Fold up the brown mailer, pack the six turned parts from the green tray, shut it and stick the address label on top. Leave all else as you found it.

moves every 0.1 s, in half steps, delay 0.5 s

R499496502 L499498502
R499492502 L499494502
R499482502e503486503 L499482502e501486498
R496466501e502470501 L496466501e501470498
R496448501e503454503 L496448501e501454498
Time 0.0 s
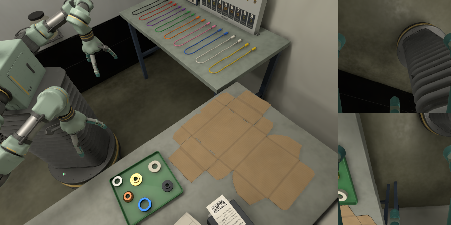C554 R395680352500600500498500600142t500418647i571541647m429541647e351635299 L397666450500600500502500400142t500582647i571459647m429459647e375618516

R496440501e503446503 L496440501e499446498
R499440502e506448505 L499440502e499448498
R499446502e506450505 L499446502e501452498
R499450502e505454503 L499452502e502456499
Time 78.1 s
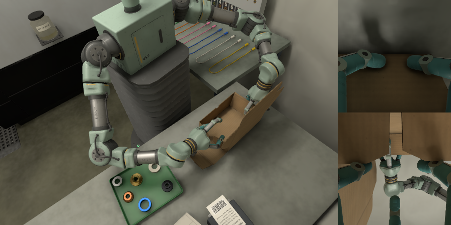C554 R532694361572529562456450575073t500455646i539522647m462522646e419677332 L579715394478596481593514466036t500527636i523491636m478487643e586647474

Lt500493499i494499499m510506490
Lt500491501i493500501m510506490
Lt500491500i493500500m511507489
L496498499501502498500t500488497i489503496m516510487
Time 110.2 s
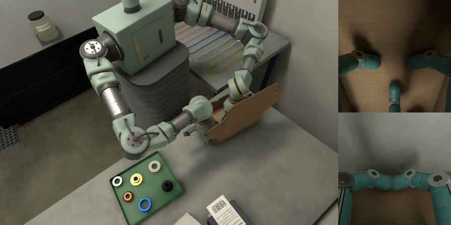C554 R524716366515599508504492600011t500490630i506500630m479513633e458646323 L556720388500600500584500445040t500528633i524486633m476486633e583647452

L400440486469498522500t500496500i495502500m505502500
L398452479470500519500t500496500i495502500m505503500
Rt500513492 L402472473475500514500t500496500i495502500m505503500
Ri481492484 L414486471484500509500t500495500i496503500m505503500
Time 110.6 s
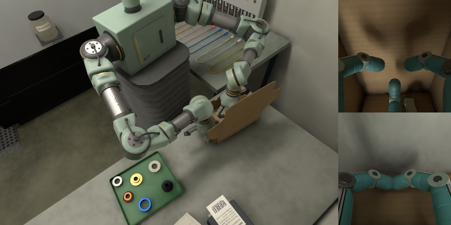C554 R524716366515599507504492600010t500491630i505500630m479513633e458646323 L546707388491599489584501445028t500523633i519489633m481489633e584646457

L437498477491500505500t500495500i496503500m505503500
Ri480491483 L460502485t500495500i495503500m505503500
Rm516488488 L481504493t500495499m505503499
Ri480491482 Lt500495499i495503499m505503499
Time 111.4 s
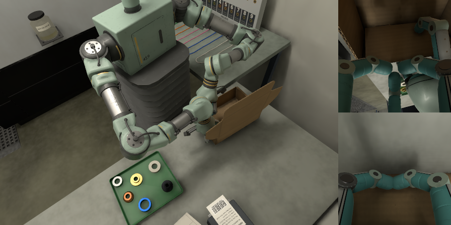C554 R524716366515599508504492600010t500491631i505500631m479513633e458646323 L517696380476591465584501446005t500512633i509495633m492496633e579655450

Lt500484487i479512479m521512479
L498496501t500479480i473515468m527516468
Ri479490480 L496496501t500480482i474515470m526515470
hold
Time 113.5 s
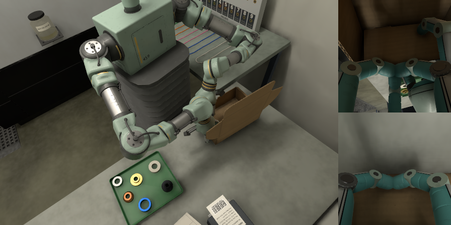C554 R524716366515599507504492600008t500492631i505500631m481512633e458646323 L517700380476590465584501445000t500506632i505497632m495497632e578657452

L501526502
Rt500508495i487494492m507497495
Rt500510493i485493489m509495493
Rt500511492i483492487m510494492
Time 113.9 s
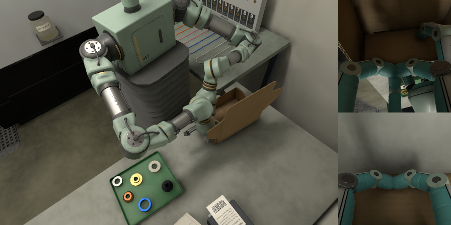C554 R524716367515599507504492600005t500492632i505501632m483509632e458646323 L518700380476590464584501446000t500506632i505497632m495497632e578657452

Rt500512491i482491485m512493491
Rt500514490i480490483m514492489
Rt500515488i478490480m515491487
Rt500512490i481491484m512493490
Rt500511492i483492487m510494492
Rt500510493i484493489m508495494
Rt500509494i486494490m507496494
Rt500508494i486494491m506496495
Rt500508495i487494492m506497496
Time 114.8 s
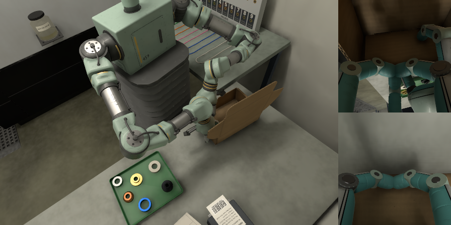C554 R524716367515599507504492600005t500492633i505501633m484509632e458646323 L518701380476590465584501446000t500506632i505497632m495497632e578657453

Rt500507495i487495492
Ri488495492m505497496
Rt500507495i488495492 L498526501
Ri488495493m505497496 L499528502
L501534502
L501538504
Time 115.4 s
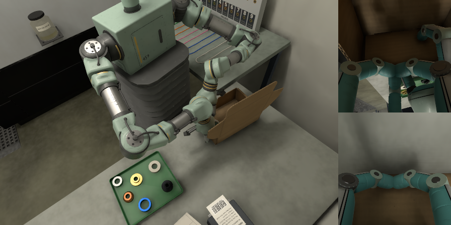C554 R524716367515599507504492600005t500492633i505501633m483510632e458646323 L518701380476590465584501446000t500506632i505497632m495497632e578657453

L501542504
Rt500507495 L501542502
L501544502
R499500498 L499500498500500500500t500481484
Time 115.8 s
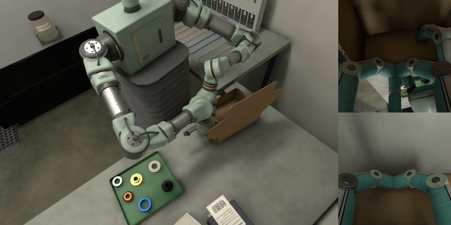C554 R524716367515599508504492600006t500492633i505501633m483510632e458646323 L518701380476590464584501446000t500506631i505497632m495497632e578657453

hold
Ri489495493
hold
Rm505497497
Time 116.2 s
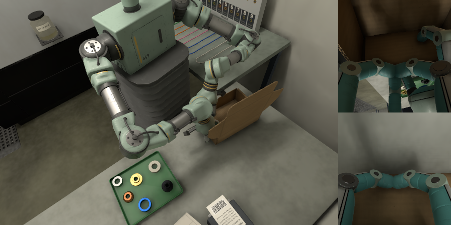C554 R524716367515599507504492600006t500491634i504501633m483510632e458646323 L519701381476590464584501445000t500506631i505497631m494497631e578658454

Rt500508495i488495492 L497500503t500481484i476514473m526514473
Rt500511492i484493488m510494494 L499494504t500484487i479512478m523513478
Ri484492487m510494493 L502484506t500486490i481511482m520511482
L517464514500498500500t500488491i483510484m518510484
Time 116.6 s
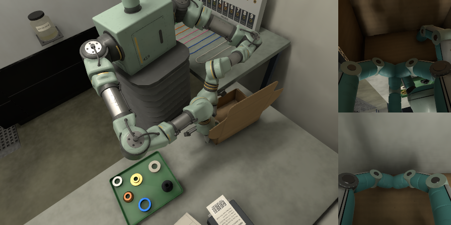C554 R524716366515599508504491600006t500491634i504501634m483510632e458646323 L519701380476590464584501445000t500506632i505497632m495497632e579658453

Rm510494493 L537444525502496499500t500488492i484509486m517510486
L562438540504496501500t500489492i485508486m516509486
L582442551507498502500t500490492i485508487m516509487
R498496499 L597452559510500505500t500490493m515509488
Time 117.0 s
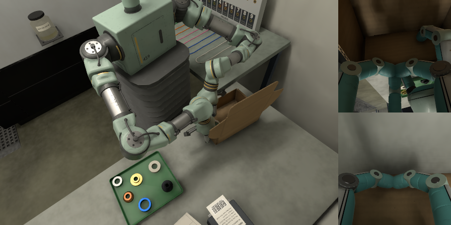C554 R524716366515599508504492600006t500492634i504501634m483510632e458646323 L519701380476590464584501445000t500506632i505498632m495498632e579657454

R498496492500498500500 L604460561512502507500i486508488m515508488
R494494481500496500500 L606470560511496509500
R490494467500492500500 L607478558510488512500m514508488
R485496457499490498500 L606486554507478517500t500491493
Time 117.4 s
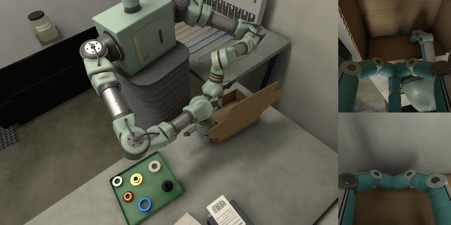C554 R524716366515599508504492600006t500492634i504501634m483510632e458646323 L527692385477591465585502447000t500507632i505497633m495497633e582652458

R483496449499488498500 L603490551506472519500i486507488
R483496444501486498500 L585494541503472518500
R483496444502486499500 L564498531502478514500m514508489
R483498444502486499500 L534498517500486508500i487507489
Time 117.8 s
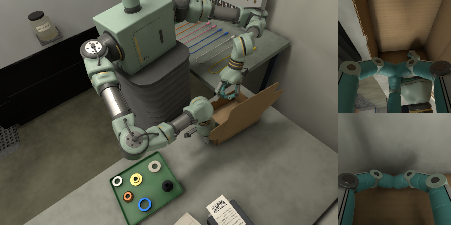C554 R524716364514599508502492600006t500492634i504501634m483510631e457645323 L546685396473592471585509449000t500507632i505497633m495497633e587642476

R483498444500486500500 L513498509
R483498443499486498500
R483496444499486498500
R484496448500488500500
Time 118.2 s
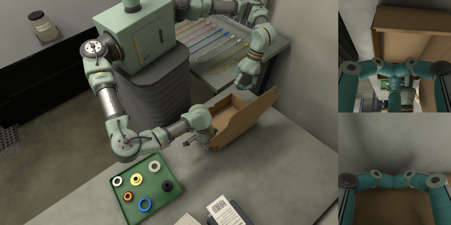C554 R521715354514599509493492599006t500492634i504501634m483510632e450643319 L565684406466589468591522465000t500507632i505497633m495497633e587638494

R488496453500490500500
R490498466500492500500
R491500478
R495500489
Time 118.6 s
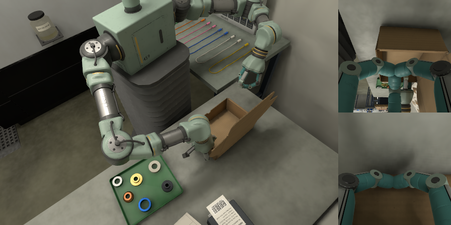C554 R518716343513599510484492598006t500492634i504501634m483510632e445640317 L567684407466588467592523467000t500507632i506497633m495497633e586638496

hold
hold
hold
hold
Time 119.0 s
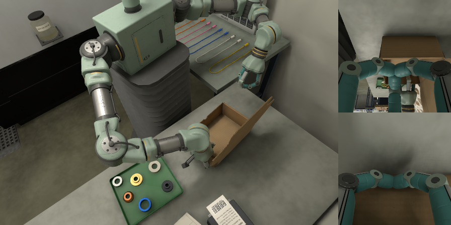C554 R517716337512599511479492597006t500492634i504501634m483510631e443639316 L567684407466588467592523467000t500507632i506497633m495497633e586638496

hold
R494496502
L496498499
hold
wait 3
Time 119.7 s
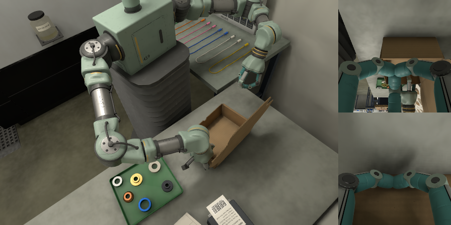C554 R517716336512599511479492597006t500492634i504501634m483510631e443639316 L567684407466588467592523467000t500507632i506497633m495497633e586638496

Rt500505496i491496493m506496497
Rt500488505i509507504m495503505
Rt500475509i527517508m485509510
Rt500470508i530519508m482510510
R498498499500498500500
hold
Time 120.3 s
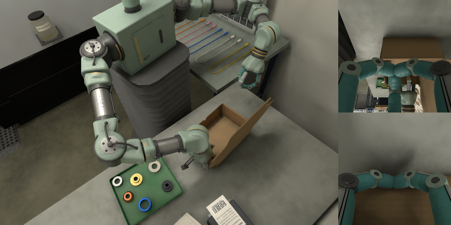C554 R516716336512599511479492597006t500492634i504501634m483510631e442639315 L567684406466588467592523467000t500507632i506497633m495497633e586638496

R498498501t500496500m498501500
Rt500499499
hold
hold
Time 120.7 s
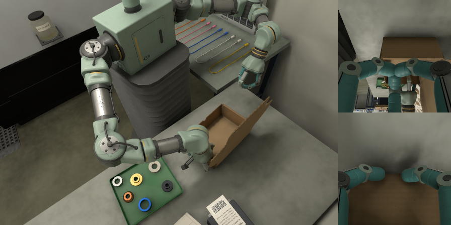C554 R516716336512599511479492597052t500466642i528516641m469518641e442639315 L567684406466588467592523467000t500507632i506497633m495497633e586638496

R501498504498500501500
R507496508497500503500
R507494508495498504500
R504492505497498503500
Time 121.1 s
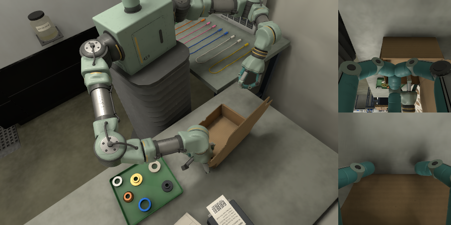C554 R516716336512599511478492597064t500460642i535520642m465520642e442639315 L567684406466588467592523467000t500507632i506497633m495497633e586638496

R499482502
R496468501502500499500
R493440504
R487418506500500500500
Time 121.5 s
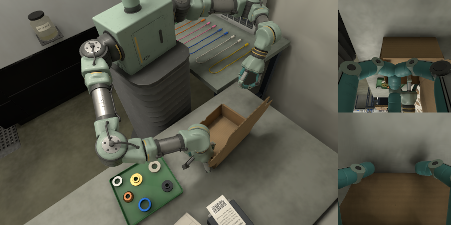C554 R517715337510599509478493597064t500460642i535520642m465520642e445638316 L567684406466588467592523467000t500507632i506497633m495497633e586638496

R480404508497498503500
R467408508493494506500
R446434500493482506500
R424464489493472506500
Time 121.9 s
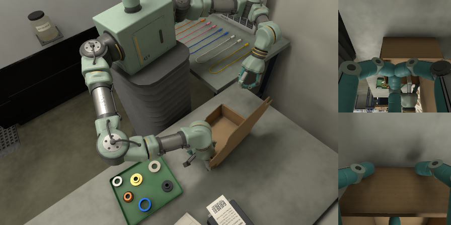C554 R517712337510599509477493597064t500460642i535520642m465520642e445637316 L567684406466588467592523467000t500507632i506497633m495497633e586638496

R404492481495464504500
R397504477495460504500
R395508477495458504500
R397508477495458504500e417482496
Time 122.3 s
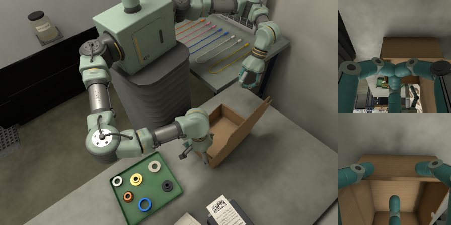C554 R512695338508600506473496596064t500460642i535520642m465520642e441625313 L567684406466588467592523467000t500507632i506497633m495497633e586638496

R397510477495458504500
R397508477495458504500
R396510479495458504500
R399508478495460504500
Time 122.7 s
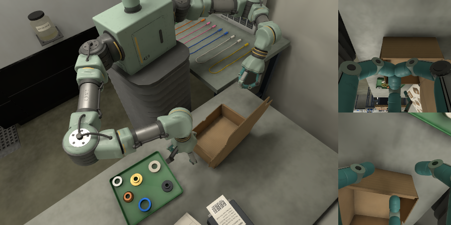C554 R497694334504600505454498589064t500460642i535520642m465520642e430622311 L567684406466588467592523467000t500507632i506497633m495497633e586638496

R415508482497466503500
R438504487497474503500
R465502494
R483500499498494501500
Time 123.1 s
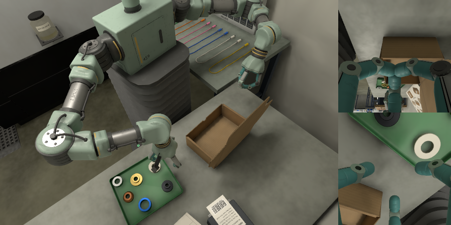C554 R476697329501600502430500571064t500460642i535520642m465520642e409618311 L567684406466588467592523467000t500507632i506497633m495497633e586638496

hold
hold
L499496502
hold
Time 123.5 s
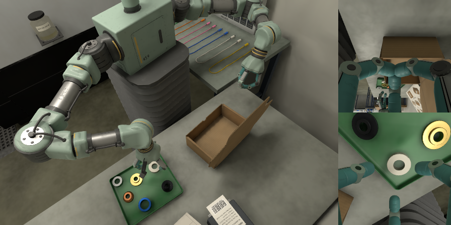C554 R464698327500600500419500558064t500460642i535520642m465520642e399618313 L567684406466588467592523467000t500507632i506497633m495497633e586638496

R499508504
R498522509
R496544516
R496558520502500499500
R495560518
R496552514
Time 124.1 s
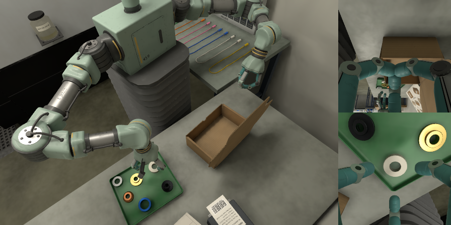C554 R462698326500600499418500557064t500460642i535520642m465520642e397618314 L567684406466588467592523467000t500507632i506497633m495497633e586638496

R498542507e514520498
R497536505e514514498
R498528501
R498520501
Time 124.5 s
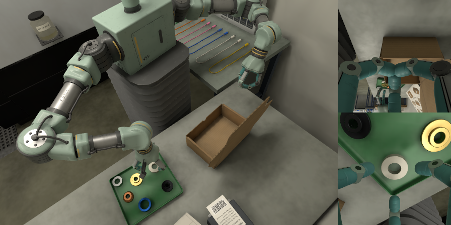C554 R462705328500600500418500557064t500460642i535520642m465520642e398622313 L567684406466588467592523467000t500507632i506497633m495497633e586638496

R499512502
hold
hold
hold
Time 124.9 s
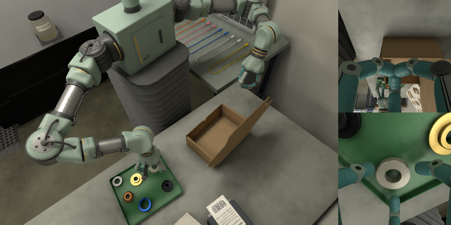C554 R462715330500600500418500557064t500460642i535520642m465520642e400626313 L567684406466588467592523467000t500507632i506497633m495497633e586638496

R498504501t500503497i495497494m504498494
R498510501t500505494
R498510501t500505494i496498494m504498494
Ri496498495m504498495
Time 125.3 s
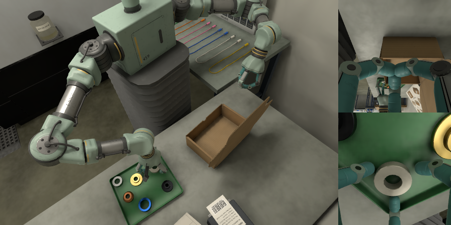C554 R462717330500600500418500557064t500460642i535520642m465520642e401627313 L567684406466588467592523467000t500507632i506497633m495497633e586638496

Ri496498496m504497496
Rt500501499i496498498m504497498
Rt500502500i499500500m501500500
Rt500509500i489494495m512494495
Rt500519495i478487486m523488486
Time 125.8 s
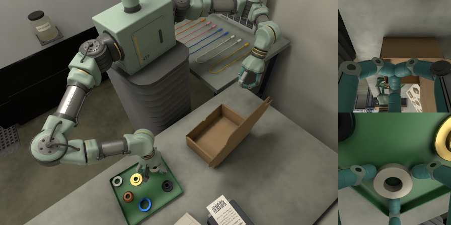C554 R462719330500600500418500557054t500465637i530517636m470518636e401628313 L567684406466588467592523467000t500507632i506497633m495497633e586638496

Rt500525490i472484479m529483479
Ri473485481
Rm526484481
Ri472486481
